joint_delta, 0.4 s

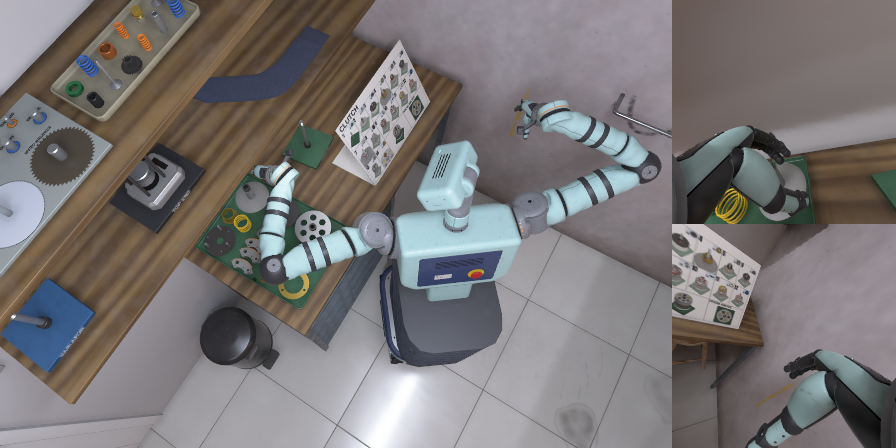R joints 84 103 -25 135 135 -109 96, 395 -266 1096, 0 0 -100, 100 0 0, 81, tips 13 -10 103, 18 89 104, 3 89 105. L joints 126 137 -112 128 79 -85 132, 405 556 964, 42 -6 -90, -22 -98 -3, 46, tips 13 -10 105, 20 -69 106, 5 -68 105. Torso joints 156. Base. Camera -341 274 2351, 35 5 -93, -9 -99 -8

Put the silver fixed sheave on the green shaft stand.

R498499499500497501499500t500500500 L428493432389385644565501t500500500m500499500 T501 B500500500
